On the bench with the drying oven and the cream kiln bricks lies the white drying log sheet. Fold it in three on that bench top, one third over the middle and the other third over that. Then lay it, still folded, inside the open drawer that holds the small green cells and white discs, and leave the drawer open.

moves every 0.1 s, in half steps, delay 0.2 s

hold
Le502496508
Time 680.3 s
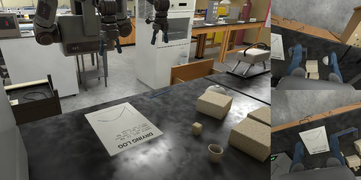C525 R472552452500600500586500551072e413485468 L530551500500600500586500551072e476477525

Le506490521
Le512486534
hold
Le506494521
hold
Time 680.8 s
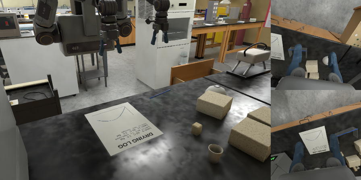C525 R472552452500600500586500551072e413485468 L530551500500600500586500551072e477475529

hold
hold
hold
B501498500
B502491500
B505480500
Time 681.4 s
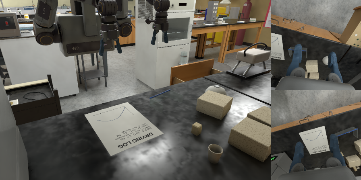C525 R472552452500600500586500551072e412485468 L530550500500600500586500551072e477475530

B508468500
B511458499
B514450499
B516444500
B516439500
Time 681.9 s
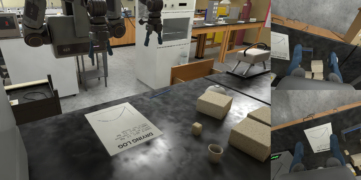C525 R458552438500600500586500551072e399485455 L517550487500600500586500551072e464475516

B517436499
B517436499
B517437500
B516441500
B514447499
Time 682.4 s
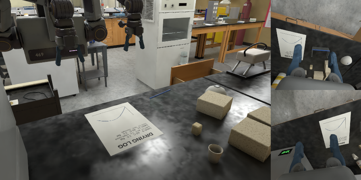C525 R436552415500600500586500550072e380485435 L495550464500600500586500551072e445475496

B512454499
B510463500
B507473500
B504484500
hold
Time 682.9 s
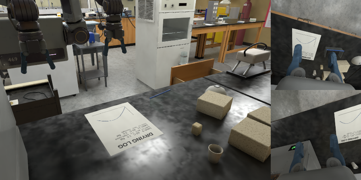C525 R417552397500600500586500550072e360485415 L476551445500600500586500551072e425475476

hold
hold
hold
hold
hold
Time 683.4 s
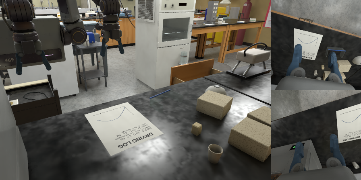C525 R416552395500600500586500550072e357485412 L475551444500600500586500551072e422475474

R503526503513524496460 L499532484500530500463
R505552509527548492460 L499566467500560500500
R507570510537566491460 L499594452500586500500
R507574510541570490463 L498604449500596500500
R508576512542572488500 L497608447500600500500
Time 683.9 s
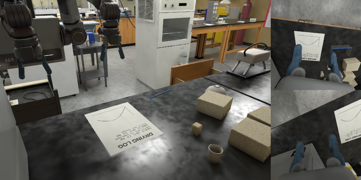C525 R416557396503600509593494535063e356487407 L475557440500600500595500532071e423476470

R507576510542572488500 L497610447498600501500e541546434
R509572510540572488500 L497608447498598501500e549546446
R509570510538570489500 L498604449498594499500e545550447
R511570509540570488500 L498600451498594499500e539556449
R509572508540570488500 L499602452498590499500e537562448
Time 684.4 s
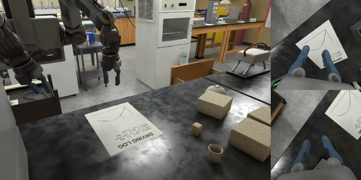C525 R418575399524591533596484476030e347506384 L474582428499600501590501456035e434487453

R510574507542572488500 L501608460498578499500e537572448
R510574507542574488500 L503610468498562499500
R510576505542574488500 L503580480499538498500
R507570504538570489500 L499544490
R505550503529550492500
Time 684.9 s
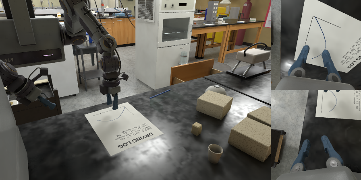C525 R420589400547579539572491432030e339523375 L475602421499600500557501418035e440499444

hold
hold
R500502500
hold
hold
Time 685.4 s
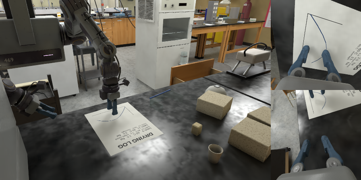C525 R421597401561571536551500414030e332536373 L475605420500600500553500415035e441503441

L502502499
L502506499
L500508500
L500510500
L500512500
L500512500
L500512500
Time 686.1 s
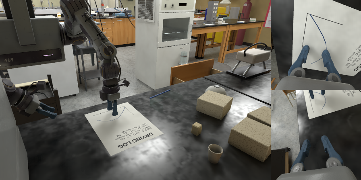C525 R421597401561571536551500414030e332536373 L475607420500600500553500415035e442504441

L500512500
L500512500
L500512500
L500510500
L500500500
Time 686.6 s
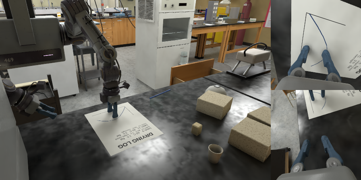C525 R421597401561571536551500414030e332536373 L475609420500600500553500415035e443506440

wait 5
L501502502
L497502505
L476504519500502500500
L454504536e488476510
L435504548e491464519
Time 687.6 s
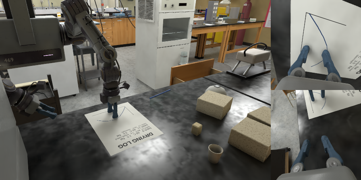C525 R421597401561571536551500414030e332536373 L474610420500600500553500415035e442506440

L428502554501502502500e492462523
L427502557501504502500e494466523
L430502554e490472517
L450502537e493482510
L473502520e495492504
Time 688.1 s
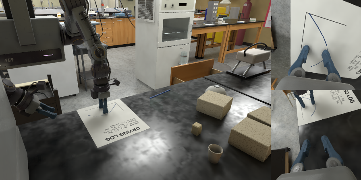C525 R421597401561571536551500414030e332536373 L462610430500600500552500414035e440500443

Le498498501
hold
hold
hold
R500492500e500492500 L498494501e502494499
R500478500e500480500 L500482500e502480499
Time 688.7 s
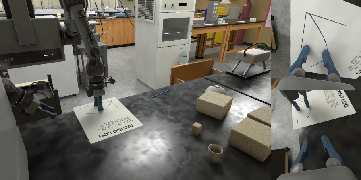C525 R421597401561571536551500414030e332536373 L457610433500600500551500414035e439497445

R500462500e500462500 L500464500e500464500
R500448500e498450501 L502448499e499448502
R500438500e498440501 L500436500e495438506
R500436500e498440501 L500436500e497438505
R500442500e500444500 L500442500e499442502
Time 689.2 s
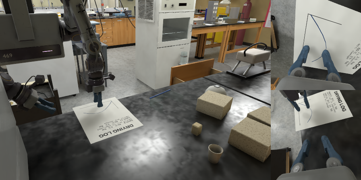C525 R421590401561571536551500414030e332530373 L457603434500600500551500414035e439492445

R500446500e500448500 L500448500e500448500
R500450500e500450500 L500450500e500450500
R500452500e500450500 L500452500e500450500
R500452500e500450500 L500452500e500450500
R500452500e500452500 L500452500e502452499
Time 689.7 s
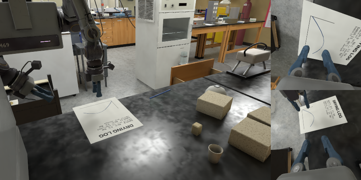C525 R421577401561571536551500414030e332516373 L457590434500600500551500414035e438478445

R500450500e500450500 L500450500e500450500
R500456500e500454500 L500456500e501454498
R500466500e502462499 L500468500e504464493
Le504480493
R500494500
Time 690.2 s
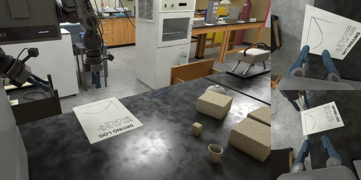C525 R421567401561571536551500414030e332508373 L457581434500600500551500414035e439469445

L500498500
hold
L500498500
hold
R500500500 L500500500500500500511
R518526503 L498528507494500495500
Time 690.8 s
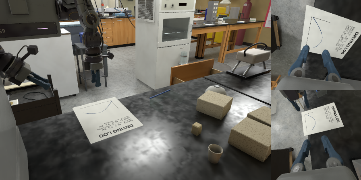C525 R421566401561571536551500414030e332505373 L457579434500600500551500414035e439467445

R540560507 L496568514487502491500
R560590512 L489594528480502487500
R567604514 L482594539475502484500
R567606514 L475578549468500482500
R565604515 L469560557465500479500
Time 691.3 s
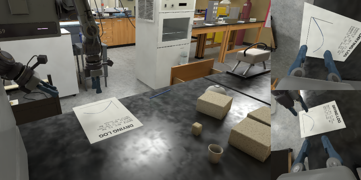C525 R428576402561571537551500414030e339510374 L456591436505600493550491414046e441474440

R567602514 L471546552462500478500e522596477
R568604513 L476536540462500478500e529594485
R556594513 L486530525462500478500e532598495
R537576512 L492528515462500478500
R519554507 L492528509460500478500
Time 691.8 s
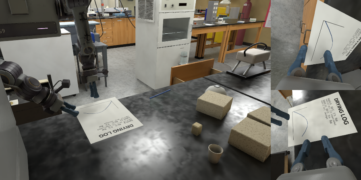C525 R443601405560571537552501414030e359528386 L451603446521592466546460421046e448497434

R507540502498502501500 L492528507460500478500
R502524501 L496522507468500482500
hold
hold
R500504500
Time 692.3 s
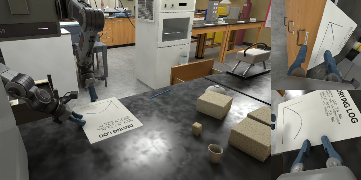C525 R446609406561571536551500414030e363533391 L449608448532578446540438433046e457515439

hold
hold
L511500486
L517502474
L519500472
L513498482500500500460
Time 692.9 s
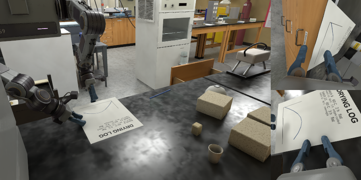C525 R446609406561571536551500414030e363533391 L450608448532577445539436434046e457518440

L508494491500500500460
L503494495500500500460
L501492498
L501492498500500500460
L501492498
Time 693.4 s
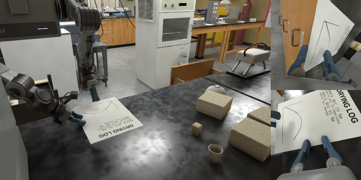C525 R446609406561571536551500414030e363533391 L452608444532577444539436434040e454514437

L501492498
hold
L502494499
L502494499
L501490498502500501500
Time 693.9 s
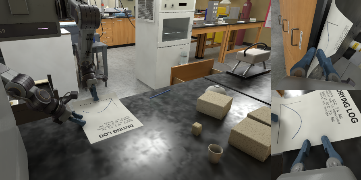C525 R446609406561571536551500414030e363533391 L453606443532577444539436434001e454512437

Re499502502 L505478488512500507500e460444478
L513464480525500514500e417406466
L517456472532500518500e417382474
L519454472535500519500e456382500
L518458468535500521500e497388524
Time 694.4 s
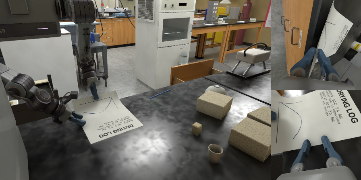C525 R446609406561571536551500414030e363533391 L454602441529582451542443429001e445500433

L519462465538500522500e508400533
L520468461538500524500
L521472458538500524500
L523480458538500522500
L525488455538500522500
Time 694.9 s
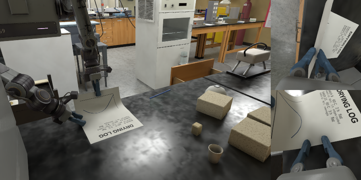C525 R446609406561571536551500414030e363533391 L458595435517595472548467419001e444483437

L528498454538500522500
L530506452538500522500
L528516452538500522500
L526524455538500522500
L523534458538500522500
